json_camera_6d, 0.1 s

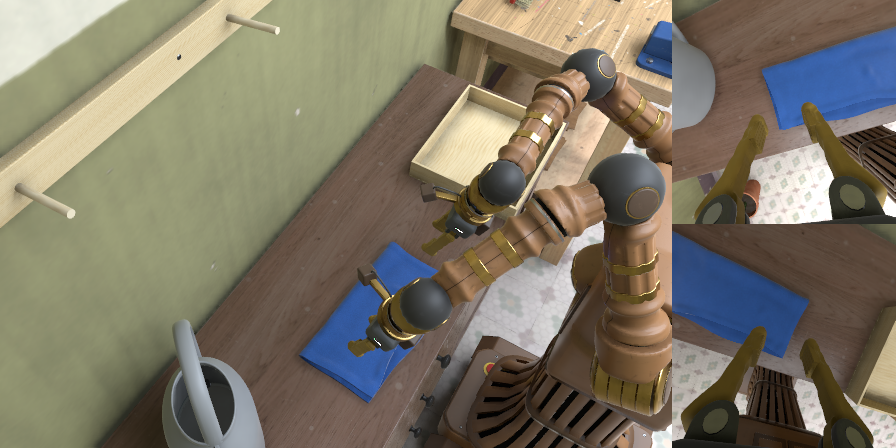R 189 23 1161, -36 42 83, 42 -72 55, 44. L 54 185 1035, -34 36 87, 60 -63 49, 44. Camera 1106, 2 -60 -80
{"right": {"position": [0.189, 0.023, 1.161], "rotation": [-0.830, -0.551, -0.084, 0.423, -0.721, 0.549], "gripper": 0.044}, "left": {"position": [0.054, 0.185, 1.035], "rotation": [-0.725, -0.688, 0.006, 0.601, -0.629, 0.493], "gripper": 0.044}}

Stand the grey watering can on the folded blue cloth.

{"right": {"position": [0.190, 0.015, 1.149], "rotation": [-0.871, -0.490, 0.029, 0.423, -0.718, 0.552], "gripper": 0.044}, "left": {"position": [0.056, 0.179, 1.025], "rotation": [-0.769, -0.627, 0.130, 0.598, -0.632, 0.493], "gripper": 0.044}}
